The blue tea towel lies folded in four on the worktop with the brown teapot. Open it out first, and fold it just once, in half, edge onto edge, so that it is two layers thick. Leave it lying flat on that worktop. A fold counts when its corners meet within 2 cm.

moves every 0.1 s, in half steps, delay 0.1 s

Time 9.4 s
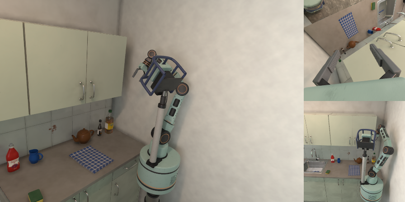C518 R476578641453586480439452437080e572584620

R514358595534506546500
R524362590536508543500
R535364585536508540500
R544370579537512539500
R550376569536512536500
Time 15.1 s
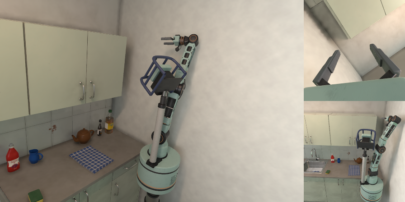C518 R519498643406514532465464414080e556577599

R509468475507502512500e493498493
R480466472505496511500e484498499
R456468469503490509500e477498506
R447472472502488508500e476498511
R452476475500488507500e478498512
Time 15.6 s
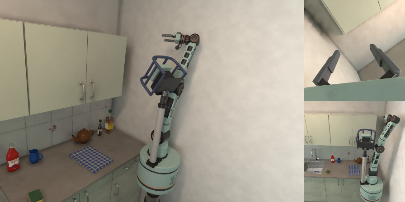C518 R517491638405506531469465412080e554577598

R458480480501490506500e481498511
R464484481499490504500
R468488486
R476492489499494502500
R486494493501496503500
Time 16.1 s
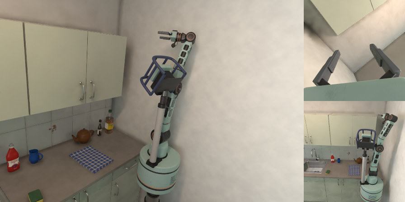C518 R509488634403502525476464410080e550576600

R493496496
hold
R498498499
hold
hold
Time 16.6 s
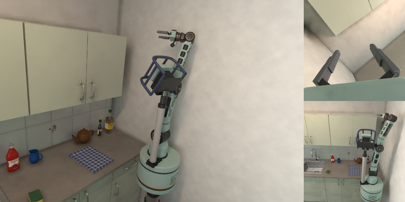C518 R508487633403502524477464409080e549576600

hold
hold
R494502508498500499500
R471510533492504497500
R434522578483510493500
R393540626473518490500
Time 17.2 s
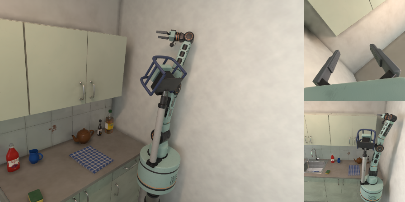C518 R505488636403503525476462411080e549576601

R364560662468524486500
R355576675468528483500
R368580664471528486500e429516568
R394572636477524487500e444516556
R430550591487518491500
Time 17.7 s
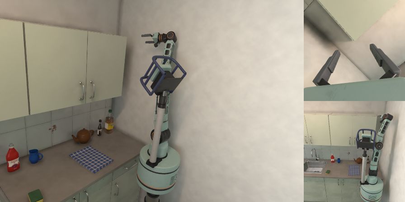C518 R475503672410521539456447428080e532579616

R467526546493510496500
hold
hold
hold
R502500501
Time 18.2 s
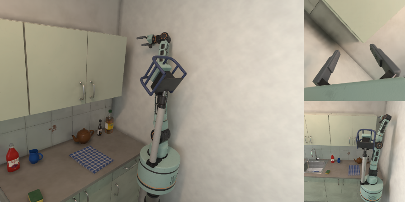C518 R471506677413524543452446431080e529580618

hold
hold
R502502501499500497500
R501508506
R499516512500502493500
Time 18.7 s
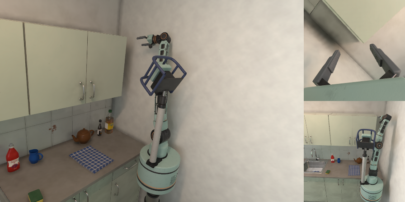C518 R471507678413524543451446431080e529580617

R499524516499502490500
R498532518500502486500
R501540524499502483500e502502511
R500548526499500480500e503502509
R501554524498500477500e502502508
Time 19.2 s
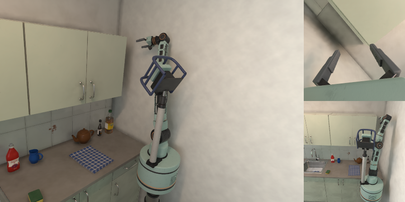C518 R471514682416533543446450432080e529580619

R499558523499500473500e497502508
R498562525498500470500e494502508
R499566523499500468500e493502507
R501568520500498467500e494504506
R501568517502498465500e494504506
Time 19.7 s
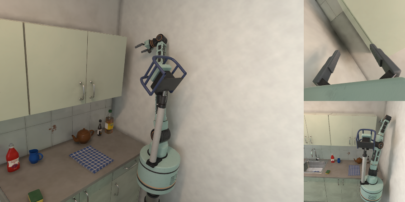C518 R471526687424548543437461432080e528580620

R500566514502496465500e494502506
R501564510502494465500e492502504
R501560506502494465500e492502504
R503556502503494463500e492502504
R504550501503494466500e493502503
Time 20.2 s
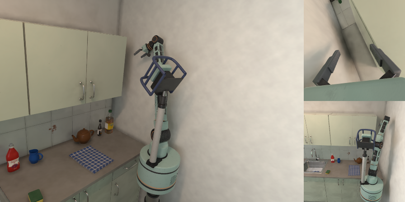C518 R471540690438567541432481429080e526581621

R506544499505494467500e494502501
R507538497505494470500e494502501
R505530496506494473500e494500501
R505526496504494476500e494500501
R505520496503494481500e496500499
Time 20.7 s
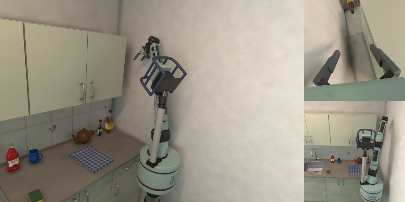C518 R472548690451577541433497426080e525581621

R505516496504496483500e497500501
R503512495503496488500e498500499
R502508497501498491500e498500499
hold
hold
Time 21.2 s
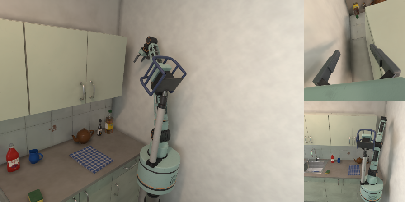C518 R472551689458581541435505424080e525581621

hold
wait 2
R499504502
R496510502497498498500
R491520506494498498500
R486532510489498498500
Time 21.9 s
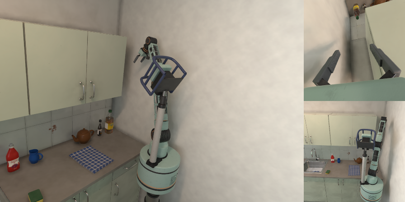C518 R472552689459582540435505424080e525581621

R484544513487498498500
R482556512485498497500
R478566512482498498500
R473578511479498496500e513498499
R470590509474496495500e512500503
